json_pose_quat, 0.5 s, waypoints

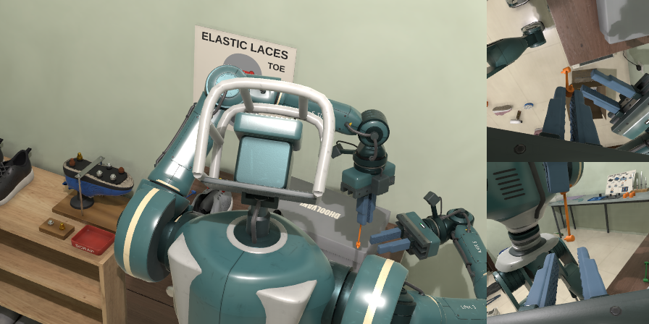R 393 -156 199, -70 71 -5, 71 70 0, 24. L 365 -118 278, -7 -12 -99, 86 -52 0, 8. Base. Camera -768 -293 1113, 78 32 -54, 42 -91 7
{"right": {"position": [0.393, -0.156, 0.199], "rotation": [0.634, -0.280, -0.669, -0.267], "gripper": 0.024}, "left": {"position": [0.365, -0.118, 0.278], "rotation": [0.033, 0.868, 0.491, -0.060], "gripper": 0.008}, "base": [0.000, 0.000, 0.000]}

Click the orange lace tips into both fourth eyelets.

{"right": {"position": [0.394, -0.156, 0.199]}, "left": {"position": [0.451, -0.037, 0.278], "rotation": [0.011, 0.931, 0.363, -0.026], "gripper": 0.005}}
